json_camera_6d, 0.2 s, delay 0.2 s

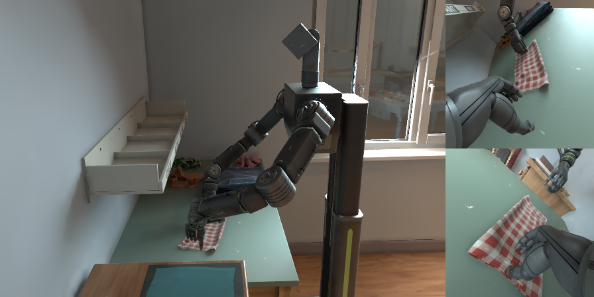R -50 309 1815, 2 95 32, -19 32 -93, 33, tips 12 15 105, 18 60 105, 4 60 105, -10 60 102, -23 61 91. L -86 345 1449, 2 95 31, 26 29 -92, 50, tips 13 -8 105, 17 -71 105, 3 -71 105, -10 -71 102, -23 -72 92. Base. Camera 867, -2 -95 -31
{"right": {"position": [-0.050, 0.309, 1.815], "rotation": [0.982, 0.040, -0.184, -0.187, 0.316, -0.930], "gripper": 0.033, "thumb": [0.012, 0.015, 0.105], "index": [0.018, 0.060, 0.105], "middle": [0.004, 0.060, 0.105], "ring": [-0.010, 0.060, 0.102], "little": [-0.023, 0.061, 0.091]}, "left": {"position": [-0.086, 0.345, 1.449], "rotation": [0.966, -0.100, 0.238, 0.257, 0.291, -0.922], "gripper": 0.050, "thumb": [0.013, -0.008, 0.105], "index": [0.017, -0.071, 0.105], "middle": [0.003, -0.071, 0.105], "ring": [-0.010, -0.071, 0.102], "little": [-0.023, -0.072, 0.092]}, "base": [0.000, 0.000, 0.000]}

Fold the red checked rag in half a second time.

{"right": {"position": [-0.052, 0.316, 1.804], "rotation": [0.982, 0.038, -0.183, -0.186, 0.314, -0.931], "gripper": 0.012, "thumb": [0.013, 0.018, 0.105], "index": [0.018, 0.054, 0.105], "middle": [0.004, 0.053, 0.106], "ring": [-0.010, 0.052, 0.102], "little": [-0.024, 0.053, 0.091]}, "left": {"position": [-0.087, 0.346, 1.449], "rotation": [0.966, -0.101, 0.238, 0.257, 0.290, -0.922], "gripper": 0.050, "thumb": [0.013, -0.009, 0.105], "index": [0.017, -0.071, 0.106], "middle": [0.003, -0.071, 0.105], "ring": [-0.010, -0.071, 0.102], "little": [-0.023, -0.072, 0.092]}, "base": [0.000, 0.000, 0.000]}
